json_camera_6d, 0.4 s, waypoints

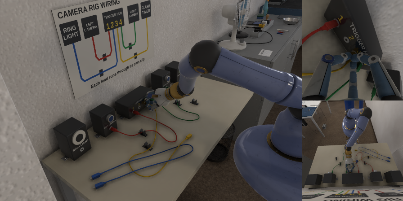R -14 12 1164, -65 27 71, 23 -82 52, 3, tips 0 -11 144, 3 1 139, -11 8 144. Base. Camera 1456, -5 -84 -54
{"arm": {"position": [-0.014, 0.012, 1.164], "rotation": [-0.727, -0.501, -0.470, 0.232, -0.823, 0.519], "gripper": 0.003, "thumb": [0.000, -0.011, 0.144], "index": [0.003, 0.001, 0.139], "middle": [-0.011, 0.008, 0.144]}, "base": [0.000, 0.000, 0.000]}

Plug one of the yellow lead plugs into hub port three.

{"arm": {"position": [-0.016, 0.015, 1.167], "rotation": [-0.729, -0.499, -0.469, 0.229, -0.823, 0.519], "gripper": 0.006, "thumb": [0.000, -0.013, 0.144], "index": [0.005, 0.002, 0.139], "middle": [-0.012, 0.010, 0.145]}, "base": [0.000, 0.000, 0.000]}
